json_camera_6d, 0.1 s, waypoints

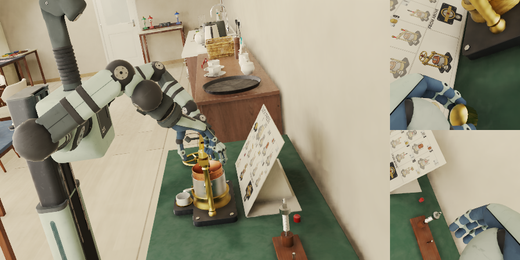R 2 56 943, 15 93 34, 90 -27 33, 49, tips 12 8 104, 17 70 106, 4 70 105, -11 70 102. L 102 144 1636, 15 92 35, -68 -15 71, 21, tips 12 -21 104, 20 -55 105, 5 -56 105, -9 -36 47. Base. Camera 759, -15 -93 -34
{"right": {"position": [0.002, 0.056, 0.943], "rotation": [-0.404, -0.259, 0.877, 0.902, -0.274, 0.334], "gripper": 0.049, "thumb": [0.012, 0.008, 0.104], "index": [0.017, 0.070, 0.106], "middle": [0.004, 0.070, 0.105], "ring": [-0.011, 0.070, 0.102]}, "left": {"position": [0.102, 0.144, 1.636], "rotation": [-0.712, 0.348, -0.609, -0.685, -0.154, 0.712], "gripper": 0.021, "thumb": [0.012, -0.021, 0.104], "index": [0.020, -0.055, 0.105], "middle": [0.005, -0.056, 0.105], "ring": [-0.009, -0.036, 0.047]}, "base": [0.000, 0.000, 0.000]}

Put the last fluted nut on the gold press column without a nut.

{"right": {"position": [0.002, 0.057, 0.943], "rotation": [-0.401, -0.265, 0.877, 0.904, -0.271, 0.332], "gripper": 0.049, "thumb": [0.012, 0.008, 0.104], "index": [0.017, 0.070, 0.106], "middle": [0.004, 0.070, 0.105], "ring": [-0.011, 0.071, 0.102]}, "left": {"position": [0.102, 0.143, 1.636], "rotation": [-0.716, 0.341, -0.609, -0.682, -0.154, 0.715], "gripper": 0.007, "thumb": [0.014, -0.041, 0.098], "index": [0.018, -0.045, 0.102], "middle": [0.004, -0.046, 0.101], "ring": [-0.009, -0.035, 0.048]}, "base": [0.000, 0.000, 0.000]}
